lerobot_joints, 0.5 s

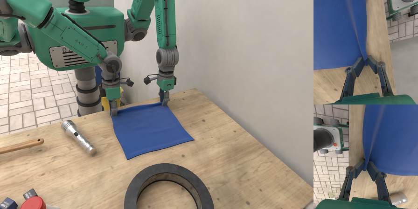R joints 131 -4 53 110 -60 -47 7, 384 14 912, 11 -1 -99, 99 -13 11, 7. L joints 151 -3 6 126 -3 -18 -89, 415 243 912, 11 -1 -99, -99 13 -11, 8. Torso joints 269. Base. Camera 965 -190 1450, -64 46 -62, 52 85 10
{"right_j1.pos": 131.1, "right_j2.pos": -3.9, "right_j3.pos": 52.9, "right_j4.pos": 109.5, "right_j5.pos": -60.1, "right_j6.pos": -47.3, "right_j7.pos": 7.0, "right_grip.pos": 6, "left_j1.pos": 150.8, "left_j2.pos": -2.5, "left_j3.pos": 6.2, "left_j4.pos": 126.4, "left_j5.pos": -2.6, "left_j6.pos": -18.0, "left_j7.pos": -88.6, "left_grip.pos": 7, "t1.pos": 268.5, "forward.pos": 0.0, "left.pos": 0.0, "turn_left.pos": 0.0}

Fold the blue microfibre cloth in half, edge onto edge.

{"right_j1.pos": 131.7, "right_j2.pos": -0.4, "right_j3.pos": 55.5, "right_j4.pos": 106.8, "right_j5.pos": -56.2, "right_j6.pos": -52.9, "right_j7.pos": 0.6, "right_grip.pos": 6, "left_j1.pos": 154.1, "left_j2.pos": -2.8, "left_j3.pos": 6.1, "left_j4.pos": 122.5, "left_j5.pos": -0.3, "left_j6.pos": -26.7, "left_j7.pos": -90.2, "left_grip.pos": 7, "t1.pos": 268.1, "forward.pos": 0.0, "left.pos": -0.1, "turn_left.pos": 0.0}
